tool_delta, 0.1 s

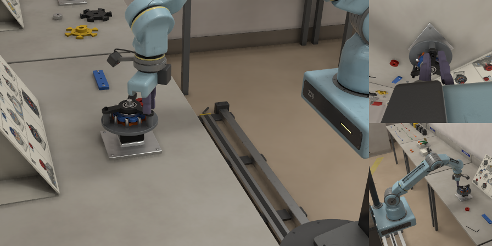R -58 626 1179, 0 100 0, -30 0 -95, 14. Base. Camera 743, 1 49 87, 100 -2 0

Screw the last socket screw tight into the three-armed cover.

R500499501500500500500 B500500500
